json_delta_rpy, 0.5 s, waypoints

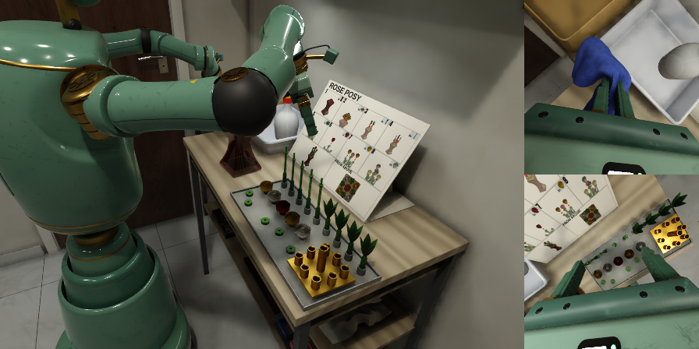R 495 -345 1086, 29 -17 -94, -50 -87 0, 94. L 551 190 961, 49 25 -84, 45 -89 0, 11. Base. Camera 10 -896 1393, 46 71 -53, 84 -54 1

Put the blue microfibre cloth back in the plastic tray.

{"right": {"position": {"x": -0.1, "y": -0.1, "z": 0.0}}, "left": {"position": {"x": -0.1, "y": -0.1, "z": -0.1}, "rotation": {"roll": 0.0, "pitch": 0.0, "yaw": 0.1}, "grip": 0.06}, "base": {"forward": 30.4, "left": 7.3, "turn_left": -1.0}}
